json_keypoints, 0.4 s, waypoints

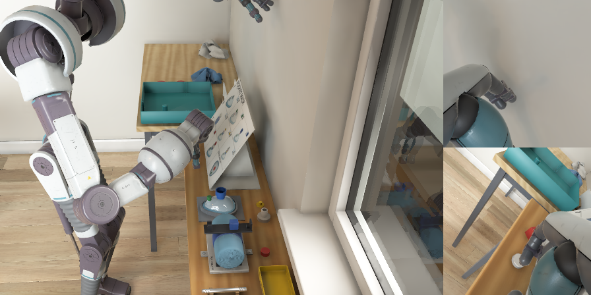R 420 77 58, 12 -1 -99, -36 93 -5, 25, tips 24 27 133, 25 89 136, 8 54 92. L 624 168 637, 82 -6 -57, -11 -99 -4, 119, tips 21 13 152, 30 -130 154, 6 -130 154. Camera 773 -1442 1131, -14 83 -54, 98 19 4
{"right": {"points": [406.5, 77.5, 177.0, 428.5, 55.7, 59.0, 412.4, 97.4, 56.7], "thumb": [24.2, 26.6, 133.1], "index": [24.9, 89.2, 135.5], "middle": [8.3, 54.4, 91.9]}, "left": {"points": [525.6, 175.5, 705.4, 616.7, 99.0, 634.0, 631.3, 237.1, 640.2], "thumb": [21.4, 13.5, 151.9], "index": [29.9, -129.6, 153.6], "middle": [5.8, -130.1, 154.5]}}

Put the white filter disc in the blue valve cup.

{"right": {"points": [416.4, 141.1, 147.8, 429.0, 124.5, 27.7, 403.8, 159.8, 28.0], "thumb": [24.4, 28.0, 133.3], "index": [25.3, 88.7, 134.8], "middle": [7.9, 54.8, 92.6]}, "left": {"points": [525.3, 175.8, 705.3, 616.3, 99.1, 634.0, 631.2, 237.2, 640.1]}}
